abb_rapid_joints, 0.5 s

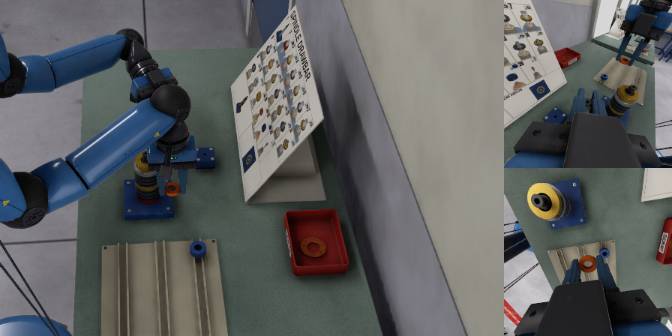R joints -32 24 83 0 -107 -59, 500 50 1026, 0 0 -100, 100 2 0, 32. L joints 34 10 76 70 -95 -96, 517 259 1020, 43 -83 -34, -89 -46 0, 14. Torso joints 845. Base. Camera 451 -1014 2175, 14 69 -71, 99 -13 6
T_ROB_R: MoveAbsJ [-32.4,24.2,82.5,-0.1,-106.7,-58.5], vmax, fine, tool0;
T_ROB_R: g_MoveTo 31.9;
T_ROB_L: MoveAbsJ [34.0,9.6,75.9,69.7,-94.6,-96.5], vmax, fine, tool0;
T_ROB_L: g_MoveTo 14.4;
Set_torso [844.7];
Set_base [0.0,0.0,0.0];

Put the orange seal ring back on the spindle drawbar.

T_ROB_R: MoveAbsJ [-41.9,27.8,80.1,0.2,-107.9,-49.0], vmax, fine, tool0;
T_ROB_R: g_MoveTo 0.0;
T_ROB_L: g_MoveTo 0.4;
Set_base [0.0,0.1,0.0];
